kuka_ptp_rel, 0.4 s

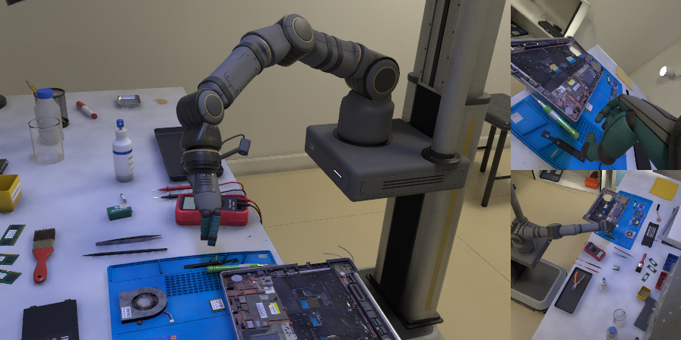R joints -7 63 44 58 -12 45 -50, 532 363 69, -1 0 -100, 18 98 0, 11, tips 14 23 91, 14 56 92, 5 37 63. Torso joints 455. Camera 685 1062 552, -28 -85 -44, -96 29 4

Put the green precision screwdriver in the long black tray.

PTP_REL {A1 -0.59, A2 1.70, A3 -0.51, A4 -0.54, A5 -0.23, A6 -0.87, A7 -0.61}
GRIP(10.6)
